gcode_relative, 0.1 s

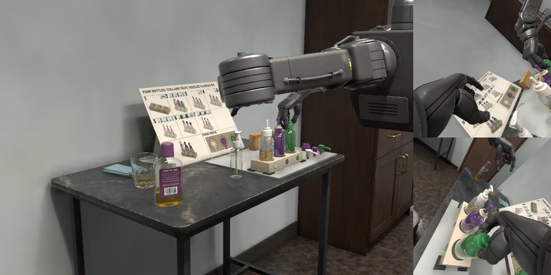R 440 -129 136, 0 -3 -100, 38 92 -3, 22, tips 0 22 102, 20 54 104, 7 60 104, -8 36 47, -18 35 43. L 473 141 222, 48 -43 -77, -57 52 -64, 25, tips 6 -21 104, 17 -79 105, 5 -37 53, -9 -36 47, -17 -35 42. Base. Camera -310 1153 397, 65 -73 -20, -75 -66 -1

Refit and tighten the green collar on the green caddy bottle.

T1 G91 G1 X0.5 Y-0.4 Z-0.4 A0.3 B0.0 C-8.8 S4.2
T1 M100 (thumb) 1.7 -7.5 5.5
T1 M100 (index) 0.9 4.5 1.9
T1 M100 (middle) -0.1 4.2 2.0
T2 G91 G1 X0.0 Y0.0 Z0.0 A0.0 B0.0 C0.0 S24.6
